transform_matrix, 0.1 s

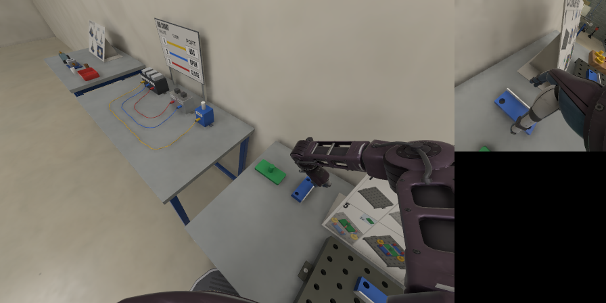R 545 -254 116, 32 -2 -95, -36 -93 -10, 81, tips 13 -11 103, 20 89 104, 5 90 106, -9 34 56, -18 33 50. Base. Camera 127 13 699, 63 13 -76, 20 -98 0
matrix: 0.876 -0.358 0.324 0.545 -0.372 -0.928 -0.018 -0.254 0.307 -0.105 -0.946 0.116; gripper: 0.081; thumb: 0.013 -0.011 0.103; index: 0.020 0.089 0.104; middle: 0.005 0.090 0.106; ring: -0.009 0.034 0.056; little: -0.018 0.033 0.050
base: 0.000 0.000 0.000

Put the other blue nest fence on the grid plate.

matrix: 0.802 -0.506 0.316 0.547 -0.512 -0.856 -0.071 -0.254 0.306 -0.105 -0.946 0.087; index: 0.020 0.089 0.105; little: -0.018 0.033 0.049
